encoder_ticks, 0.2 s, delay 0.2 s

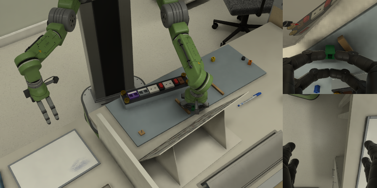R joints 35 -27 89 38 136 125 86, 407 -428 92, 0 0 -100, 97 25 0, 126, tips 18 -74 147, 18 74 147, -18 74 147, -18 -74 147. L joints -5 45 22 10 33 -118 109, 580 185 27, -31 15 -94, -45 -89 0, 12, tips 19 14 130, 18 -14 130, -18 -6 130, -18 6 130. Torso joints 683. Base. Camera 1370 -361 1129, -63 24 -74, 37 93 -2
2451,1746,3064,2479,3599,3471,3026,126,18,-74,147,18,74,147,-18,74,147,-18,-74,147,1991,2558,2301,2165,2418,705,3285,12,19,14,130,18,-14,130,-18,-6,130,-18,6,130,683,0,0,2048

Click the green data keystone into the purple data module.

2451,1746,3064,2479,3599,3471,3026,126,18,-74,147,18,74,147,-18,74,147,-18,-74,147,1991,2550,2309,2165,2419,704,3286,0,19,6,126,18,-2,124,-18,6,123,-18,-4,123,683,0,0,2048
